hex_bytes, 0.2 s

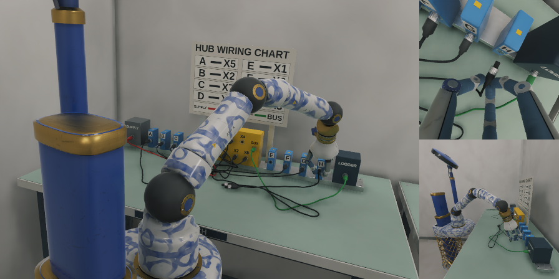R 421 467 1146, 13 93 34, 93 1 -37, 7, tips 0 -16 147, 6 8 144, -6 6 143. Base. Camera 545, 2 31 95, 100 -6 0

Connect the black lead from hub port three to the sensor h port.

7F080D8DC802805819FFF800800800800800800800800800800800800
